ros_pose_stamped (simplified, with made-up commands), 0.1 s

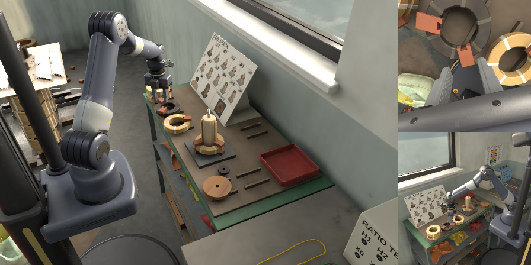R 398 389 120, 0 -1 -100, 72 -70 1, 40. Base. Camera 119 -799 881, 28 73 -62, 92 -39 -4
pose: {position: {x: 0.3983, y: 0.3887, z: 0.1195}, orientation: {x: 0.921, y: 0.389, z: -0.002, w: 0.003}}
gripper: {position: 0.0400}
base: {forward: 0.0000, left: 0.0000, turn_left: 0.000}

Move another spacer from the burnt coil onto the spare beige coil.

pose: {position: {x: 0.3997, y: 0.3877, z: 0.1089}, orientation: {x: 0.923, y: 0.385, z: -0.003, w: -0.001}}
